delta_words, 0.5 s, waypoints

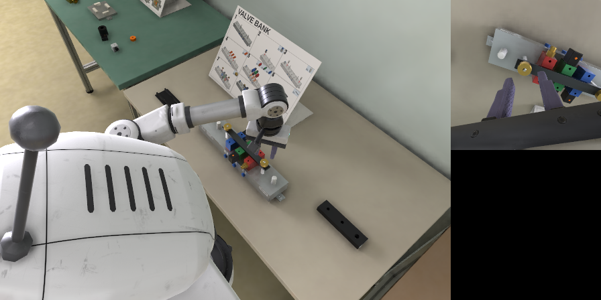R 115 785 572, 2 100 5, -95 0 31, 36. Base. Camera 937, 0 80 60, 100 0 0

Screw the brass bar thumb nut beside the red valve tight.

R left 17 up 37 near 11 tipaway 7 ccw 38 tipright 8 open 44
